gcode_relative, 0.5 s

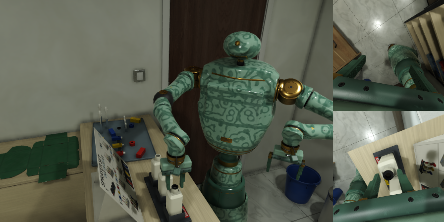R 589 -96 1023, 0 0 -100, 63 -78 0, 43. L 270 282 991, 0 0 -100, 0 -100 0, 110. Base. Camera 1286 196 1694, -82 -39 -42, -44 90 1

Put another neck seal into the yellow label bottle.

T1 G91 G1 X0.2 Y0.1 Z6.9
